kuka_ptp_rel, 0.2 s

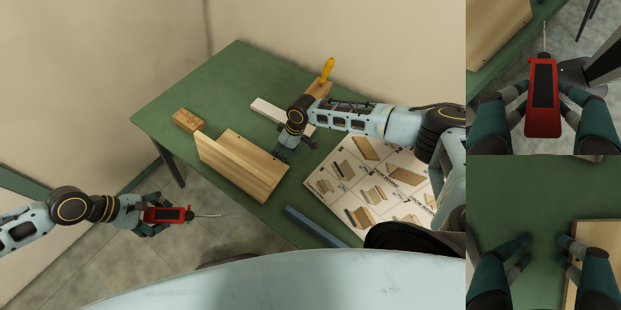R joints 62 51 -93 84 74 -64 -92, 475 -290 17, 0 0 -100, -64 77 0, 41, tips 19 -28 131, 19 28 131, -19 28 131, -19 -28 131. L joints 37 74 -77 125 88 -41 23, 308 144 89, -2 -61 -79, -98 19 -11, 34, tips 17 25 130, 19 -25 130, -19 -25 131, -19 25 131. Torso joints 763. Base. Head -12 59. Camera 120 -14 667, 50 -11 -86, -21 -98 0

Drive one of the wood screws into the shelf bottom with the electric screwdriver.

R: GRIP(40.8)
L: PTP_REL {A1 -2.93, A2 -0.69, A3 -1.66, A4 1.26, A5 -3.18, A6 4.29, A7 8.99}
L: GRIP(19.7)
